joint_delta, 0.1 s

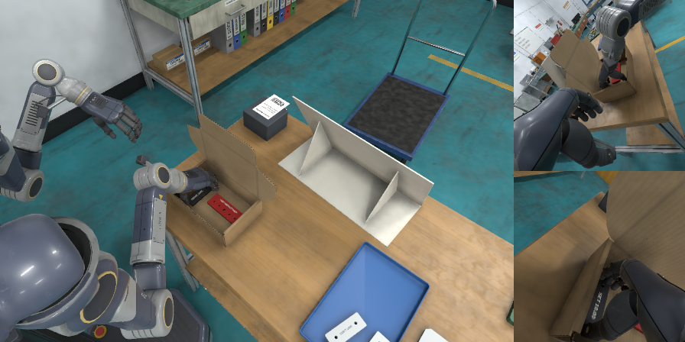R joints -26 12 -22 92 -23 -77 47, 432 39 868, 2 1 -100, 100 3 2, 78, tips 14 3 125, 21 95 126, 4 96 125, -12 90 122, -28 91 108. L joints 83 24 -52 115 73 -108 -60, 359 255 1016, 14 -12 -98, -43 89 -17, 60, tips 15 -9 125, 21 -84 125, 4 -84 126, -12 -85 122, -27 -87 109. Torso joints 660. Base. Camera 150 -492 1708, 44 43 -79, 69 -72 0

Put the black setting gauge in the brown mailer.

R500499500498498504502488t500501500i500500501m500500501r500500500l500501500 L500500500500500500500501t500500500i500500500m500500500r500500500l500500500 B500500500
